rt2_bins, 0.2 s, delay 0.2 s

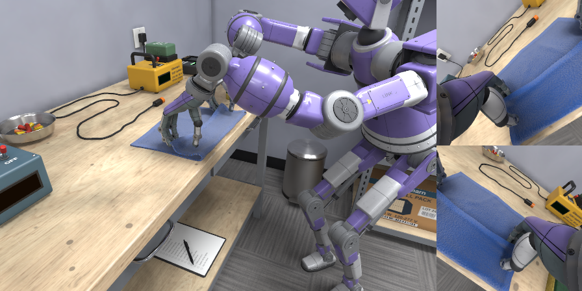R 522 -136 683, -11 16 -98, 75 -63 -19, 38, tips 15 20 124, 21 73 125, 4 73 125, -12 73 122. L 693 39 684, 1 16 -99, -69 71 11, 42, tips 15 -18 124, 21 -75 125, 4 -75 126, -13 -76 122. Camera 841 687 1039, -30 -82 -49, -94 35 0

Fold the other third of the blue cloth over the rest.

0 138 118 129 122 125 128 155 128 128 128 128 128 128 128 128 128 128 128 128 137 119 128 131 114 126 143 128 128 128 128 128 128 128 128 128 128 128 128
